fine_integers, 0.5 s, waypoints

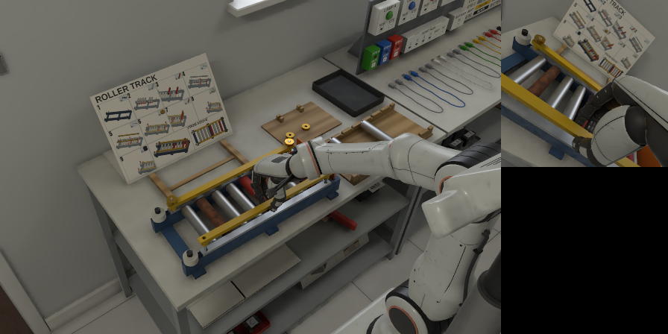R 550 10 118, 0 0 -100, 100 0 0, 13, tips 21 49 176, 33 84 177, 8 84 177, -15 61 80, -31 60 73. Base. Camera -125 565 1106, 58 -42 -70, -59 -81 0
55041,1013,11844,22248,22179,-78,1344,2093,4937,17581,3305,8409,17729,816,8415,17678,-1477,6119,7952,-3146,5970,7253,0,0,0

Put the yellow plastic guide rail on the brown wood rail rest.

55175,925,13500,22226,22169,-48,59,2519,8780,15879,3015,6571,17027,749,6688,16853,-1512,6171,7913,-3081,5960,7253,14,-6,0
